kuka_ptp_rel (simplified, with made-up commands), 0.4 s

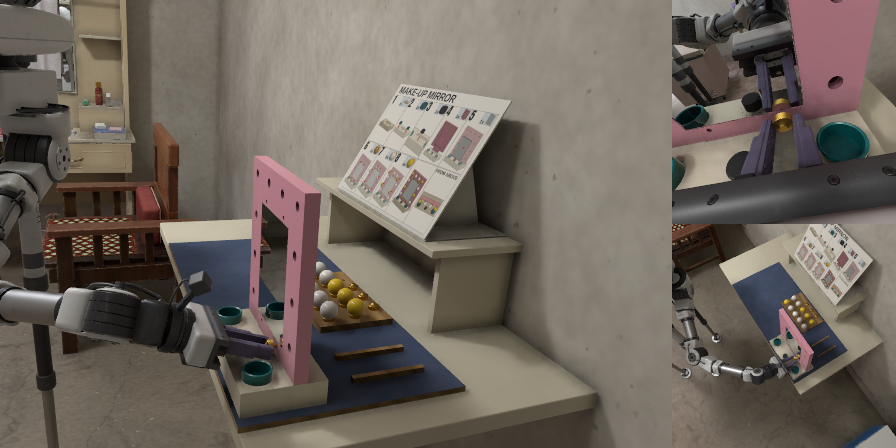R joints 88 64 -70 74 -64 55 -61, 794 -400 68, 85 39 -34, 42 -91 0, 21. Torso joints 548. Base. Camera 909 -1170 501, -2 96 -28, 100 4 7

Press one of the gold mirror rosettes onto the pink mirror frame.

PTP_REL {A1 -0.97, A2 0.28, A3 0.14, A4 -0.69, A5 0.00, A6 -0.36, A7 0.08}
GRIP(13.4)
